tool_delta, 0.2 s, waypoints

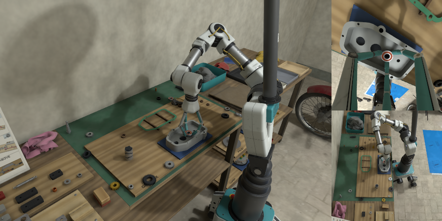R 140 816 1011, 1 100 2, 72 -2 70, 34, tips 0 -22 198, 21 12 199, -20 13 199. Base. Camera 872, 2 56 83, 100 -3 0

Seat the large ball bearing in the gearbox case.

R499501501500500500485t500514496i479488492m521488493 B500500500
